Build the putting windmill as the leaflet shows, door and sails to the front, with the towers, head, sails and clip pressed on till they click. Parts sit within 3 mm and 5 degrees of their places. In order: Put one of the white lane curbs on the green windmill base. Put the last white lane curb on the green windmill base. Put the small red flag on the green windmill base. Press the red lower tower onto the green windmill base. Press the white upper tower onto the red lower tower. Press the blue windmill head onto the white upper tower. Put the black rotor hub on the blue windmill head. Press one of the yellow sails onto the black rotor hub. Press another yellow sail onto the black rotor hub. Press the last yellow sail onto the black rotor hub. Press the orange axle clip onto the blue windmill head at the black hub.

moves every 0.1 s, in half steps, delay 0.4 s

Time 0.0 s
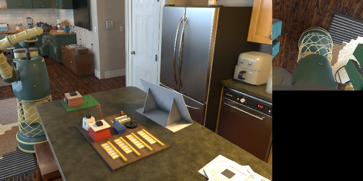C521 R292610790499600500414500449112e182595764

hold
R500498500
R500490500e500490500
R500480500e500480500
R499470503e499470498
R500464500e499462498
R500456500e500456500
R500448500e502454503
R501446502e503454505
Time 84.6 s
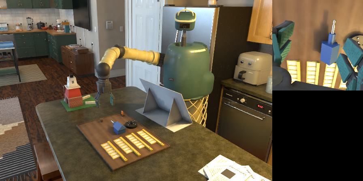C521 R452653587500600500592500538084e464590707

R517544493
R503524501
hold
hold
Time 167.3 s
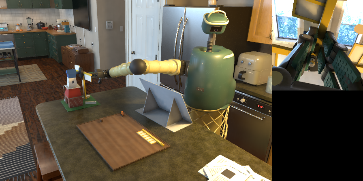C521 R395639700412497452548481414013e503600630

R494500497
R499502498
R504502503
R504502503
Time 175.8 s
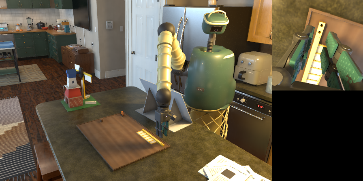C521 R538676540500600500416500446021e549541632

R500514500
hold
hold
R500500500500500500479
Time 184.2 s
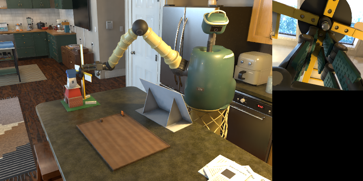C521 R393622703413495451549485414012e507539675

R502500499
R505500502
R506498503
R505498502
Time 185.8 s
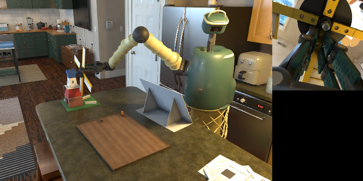C521 R395622699413496451546532417012e508549657

R502504492520500512500e502584446
hold
hold
R497498499498500501500
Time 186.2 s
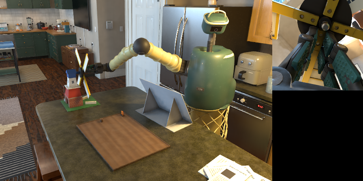C521 R396624696413496451535565433012e509567640

hold
hold
hold
R499500498500500500523
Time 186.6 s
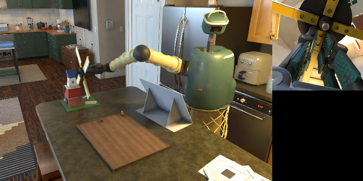C521 R396625696413496451533570437012e509577633

hold
hold
hold
R503498501
R512498505e499514494
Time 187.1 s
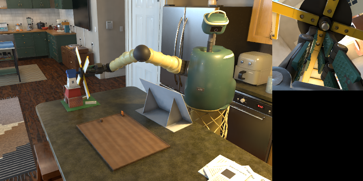C521 R396625696413497451533570437013e510577633

R526500510498500501500e501532481
R553504517497500499500e507554467
R572512510490502490500e524548457
R582524482473508467500e561486457
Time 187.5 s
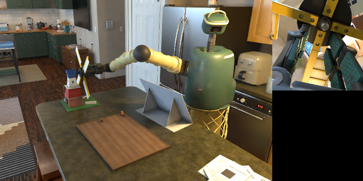C521 R396625696413496451533570437036e510577633

R580534455454514450500e591418466
R575530449445522442500e603380484
R562528454440526437500
R552530453438530438500
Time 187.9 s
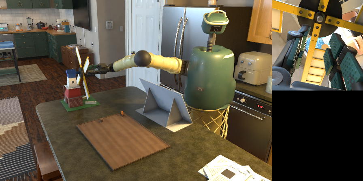C521 R406626698412498452534567434036e512586627

R548532450440534442500e602376530
R551530451439540444500e596378545
R553526452439542447500e587382562
R552526453440546449500e573386578
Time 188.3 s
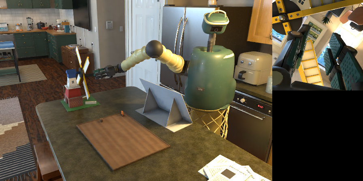C521 R422633689409517462541520411036e532564623

R547528453441548451500e558390596
R548526455442550452500
R548526455442552452500
R548528455442556454500
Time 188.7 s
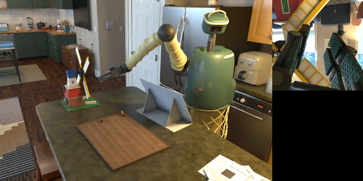C521 R433640677412542476505459409036e555534636

R548532455443558456500
R550532454446560457500
R552532453448560456500
R553530455451562456500
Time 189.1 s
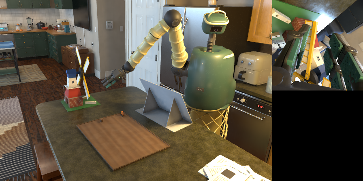C521 R442646669421559485462433436036e561519652

R551530456455566456500
R552530453459568454500
R554530449463568454500e475502516
R554530454469570453500
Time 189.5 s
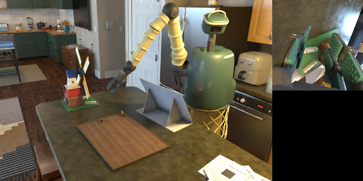C521 R453652659437577489424436491036e559510671

R553534452475568455500
R559540449483560461500
R557544450489546472500
R537546468494526485500
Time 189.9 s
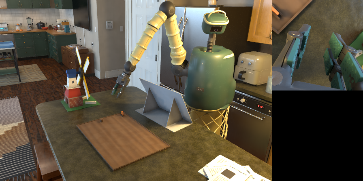C521 R465659649459591489418469548036e554508678

R514540488
R498526501
hold
hold
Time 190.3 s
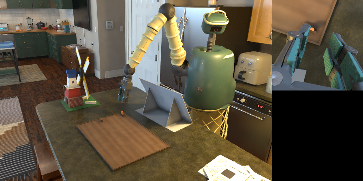C521 R478668637482598489445499584036e552513668

hold
R501522502
R501546502
R501564502
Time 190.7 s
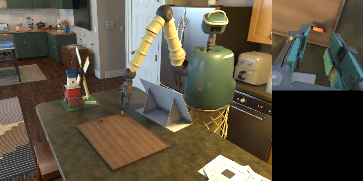C521 R478672637483598489446500584036e549514667

R501564502
R504548503
R504528503
R502512503
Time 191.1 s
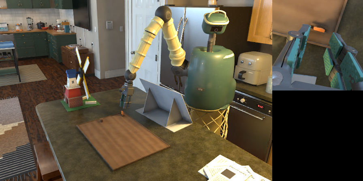C521 R479677637483598489446500584036e545517667

hold
R500500500
hold
R502500499502500499464
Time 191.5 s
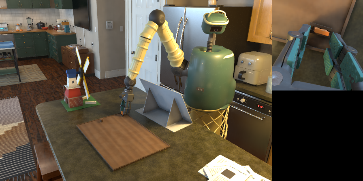C521 R479688637483598489446500584036e536522665

hold
hold
hold
R500496500
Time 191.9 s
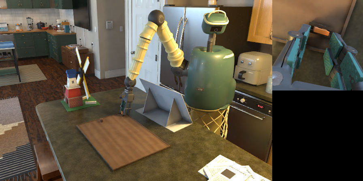C521 R479688637482598489446500584036e535522666

R501484497
R500470496
R501464497
R502466499
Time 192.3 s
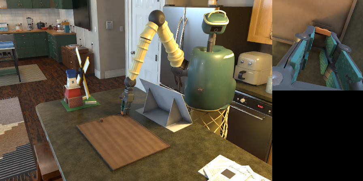C521 R479688637483598490446499584021e536522665

R502480499
R500492500
hold
hold
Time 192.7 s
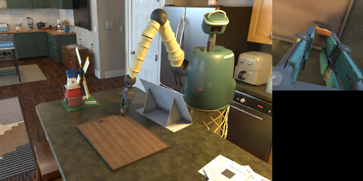C521 R479683637483598490446499584021e540520665

R497476502
R486454508
R464438529
R440436552498502501500e509478541
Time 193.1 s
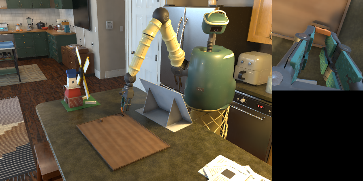C521 R479681637483598490446499584021e542518666

R422434569e499480548
R415434574501502502500e493482550
R412430576501502502500e490484549
R411428579501504502500e490488547
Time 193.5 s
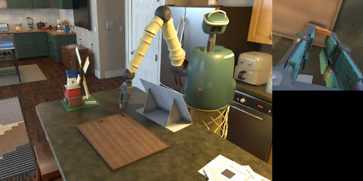C521 R476672639483598490446499584021e546515669

R411428579
R412430576
R412432572501502502500
R413434569501504502500
